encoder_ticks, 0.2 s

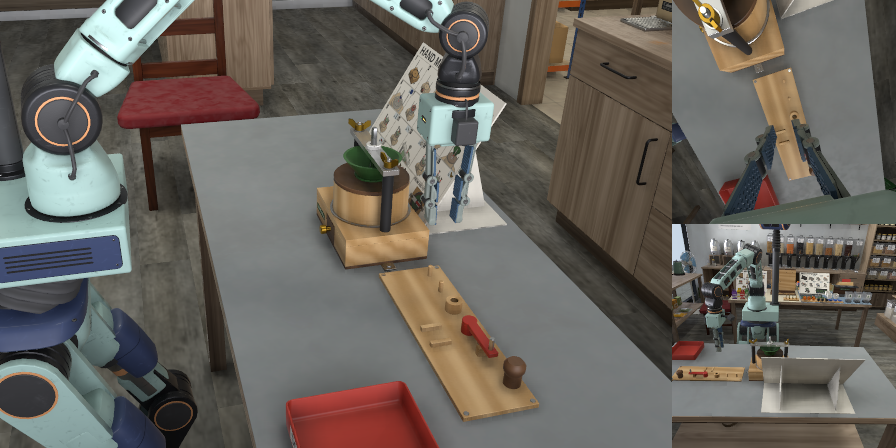R joints -5 41 -29 82 21 63 64, 581 -133 988, -1 0 -100, 100 -4 -1, 30. Torso joints 373. Base. Camera 141 -1052 1521, 24 84 -49, 96 -27 2
1987,2515,1714,2978,2287,2766,2780,30,373,0,0,2048

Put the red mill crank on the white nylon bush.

2057,2567,1728,2928,2300,2758,2720,30,373,0,0,2048
